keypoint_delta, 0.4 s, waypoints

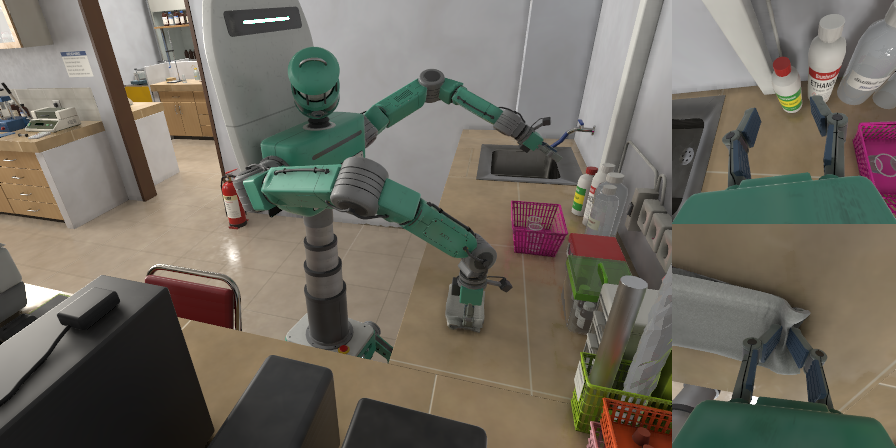R 294 747 821, 1 100 4, -30 4 -95, 8. L 769 532 1432, 81 56 -17, -21 1 -98, 62. Base. Camera 766, -3 47 88, 100 7 0

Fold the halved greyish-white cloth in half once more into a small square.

R514467544489502466491495475 L500500500 B500500500
